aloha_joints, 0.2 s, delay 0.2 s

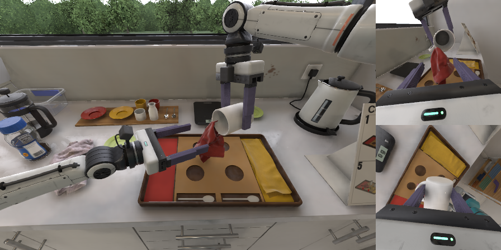R joints 113 18 -109 60 120 -107 106, 508 -170 192, -25 -9 -96, -88 -39 27, 76. L joints 59 47 -79 115 62 -4 4, 488 -44 145, 41 -91 -12, -91 -41 0, 96. Torso joints 335. Base. Head -3 39. Camera 156 -5 465, 78 -4 -63, -5 -100 0
[1.030, 0.826, -1.379, 2.006, 1.089, -0.077, 0.065, 0.75, 1.981, 0.319, -1.897, 1.054, 2.093, -1.860, 1.849, 0.59, 0.335, 0.000, 0.000, 0.000, -0.053, 0.680]

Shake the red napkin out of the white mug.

[0.978, 0.719, -1.369, 1.903, 1.048, 0.013, 0.041, 0.75, 1.982, 0.319, -1.896, 1.053, 2.094, -1.862, 1.849, 0.29, 0.335, 0.000, 0.000, 0.000, -0.054, 0.680]
